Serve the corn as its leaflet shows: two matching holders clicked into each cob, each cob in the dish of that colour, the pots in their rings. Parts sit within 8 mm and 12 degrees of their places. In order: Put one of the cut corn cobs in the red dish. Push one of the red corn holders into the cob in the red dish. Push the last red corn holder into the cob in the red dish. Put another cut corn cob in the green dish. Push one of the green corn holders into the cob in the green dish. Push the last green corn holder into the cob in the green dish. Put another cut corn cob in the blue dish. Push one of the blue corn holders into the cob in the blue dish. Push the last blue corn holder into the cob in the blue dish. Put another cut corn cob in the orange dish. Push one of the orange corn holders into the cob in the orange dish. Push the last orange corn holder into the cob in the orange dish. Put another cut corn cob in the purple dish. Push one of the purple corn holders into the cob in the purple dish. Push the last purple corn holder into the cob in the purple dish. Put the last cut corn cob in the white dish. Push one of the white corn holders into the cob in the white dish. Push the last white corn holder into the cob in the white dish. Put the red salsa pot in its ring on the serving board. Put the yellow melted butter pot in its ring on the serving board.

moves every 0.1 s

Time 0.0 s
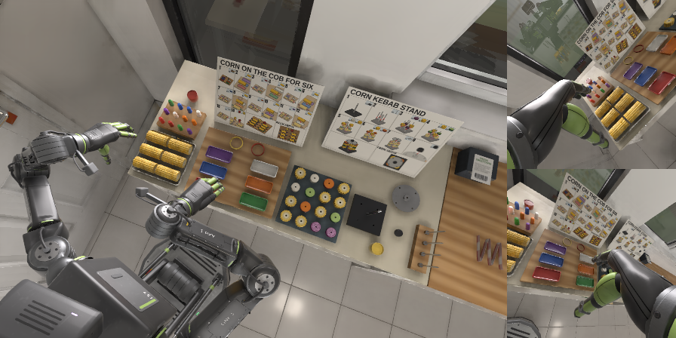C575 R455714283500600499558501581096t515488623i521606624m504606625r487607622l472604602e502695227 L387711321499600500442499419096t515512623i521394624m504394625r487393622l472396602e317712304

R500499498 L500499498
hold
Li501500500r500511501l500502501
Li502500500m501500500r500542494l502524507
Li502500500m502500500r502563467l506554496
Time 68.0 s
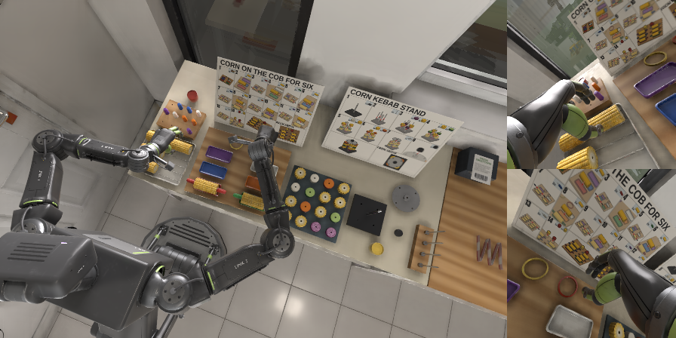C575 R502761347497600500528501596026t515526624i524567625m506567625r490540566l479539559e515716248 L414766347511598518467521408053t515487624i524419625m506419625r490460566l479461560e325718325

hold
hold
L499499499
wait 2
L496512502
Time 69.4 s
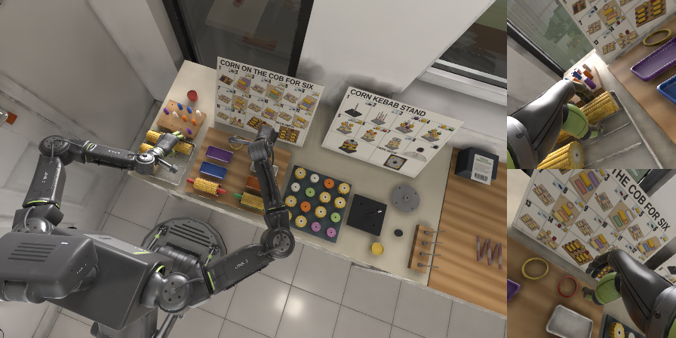C575 R502761347497600500528501596026t515526624i524567625m506567625r490540566l479539559e515716248 L412782348510598518468520408049t515485624i524421625m506421625r490460566l479461560e325726323

Lt500495500i500505500m500501500
L498500500t500496500i500498500m500498500
Lt500496500
hold
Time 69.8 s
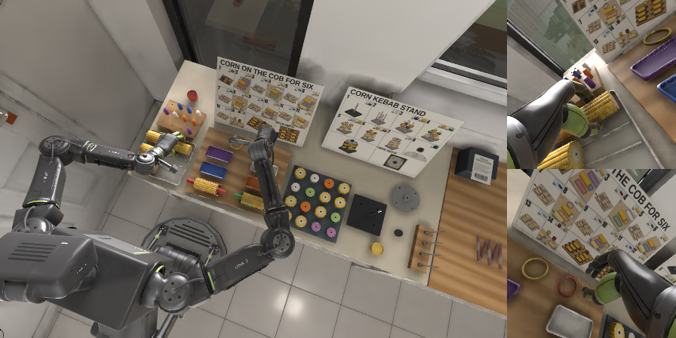C575 R502761347497600500528501596026t515526624i524567625m506567625r490540566l479539559e515716248 L412783348510598518468520408045t515480624i524421625m506421626r490460566l479461560e325726323

Li500502500m500502499
Lt501490498i499507499m500507498r500500498l500500498
Lt501482496i499511499m500511498r500500497
L500497499t502479495i499511499m499511498l501500497
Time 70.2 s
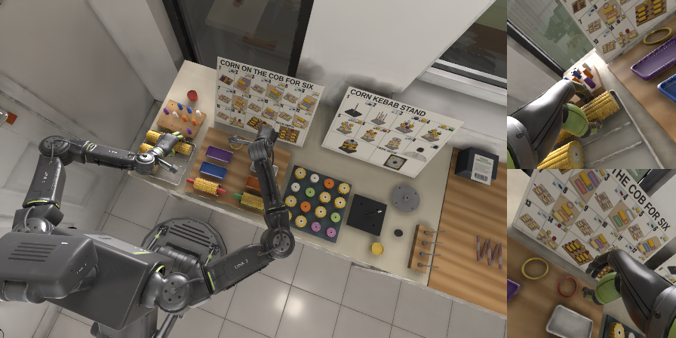C575 R502761347497600500528501596026t515526624i524567625m506567625r490540566l479539559e515716248 L412783349509598518468520407041t515479624i524423625m507423625r490460564l478461558e325726323

L500490499t502478495i499511499m499511498r500500497l501499497
L500481499t502477494r500500497
L500471498i499511498l501499498
L503464496r500500497l500500498e503480506
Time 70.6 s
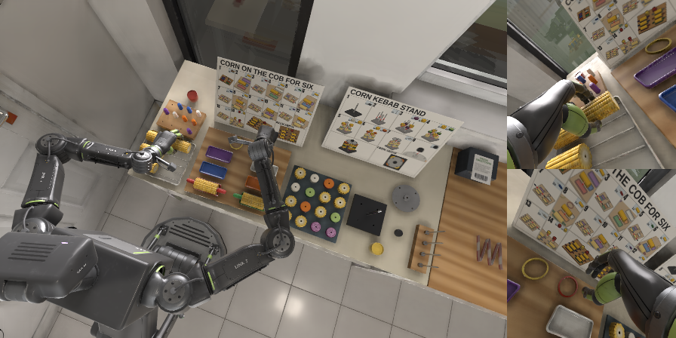C575 R502761347497600500528501596026t515526624i524567625m506567625r490540566l479539559e515716248 L413774348510598518468520408040t515479624i523424625m506424625r490460561l479460555e324723324

L512467490498500501500
L523476483497499501500r500499497l500500498
L533485476495499502500
L539491472494499502500
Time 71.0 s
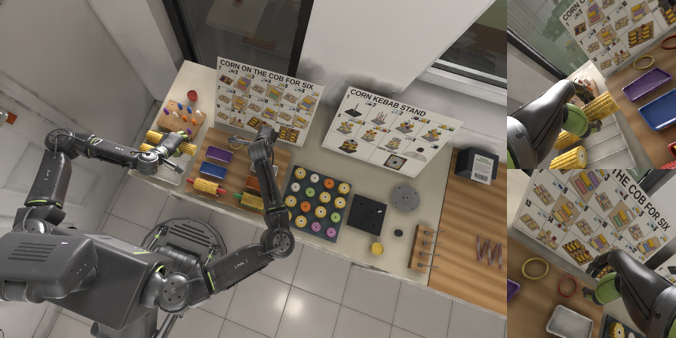C575 R502761347497600500528501596026t515526624i524567625m506567625r490540566l479539559e515716248 L424765341507599513468514406040t515479624i523424625m506424625r490459558l479460553e335718327

L542494470494499502500t501478494r500499498l500499499e551498499
L542495469494499502500e552498495
L541494470494499502500e551499491
L538495471494499502500r499499499l500499499e548500488
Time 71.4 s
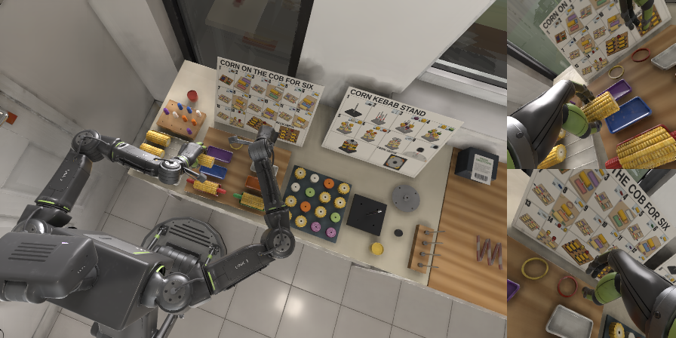C575 R503761347497600500528501596026t515526624i524567625m506567625r490540566l479539559e515716248 L443763328504600503470504405040t515479624i523424625m506424625r490458556l478459552e358718325

L530496477496499501500e537499489
L521496483497500500500
L512496490498500500500
L506497495
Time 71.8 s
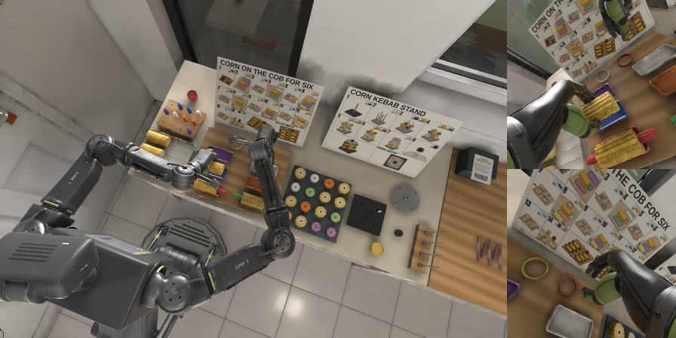C575 R503761347497600500528501596026t515526624i524567625m506567625r490540566l479539559e515716248 L452762322503600499470500404040t515479624i523424625m506424625r490458556l478458551e370717322

hold
hold
hold
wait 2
L496510502500499499500
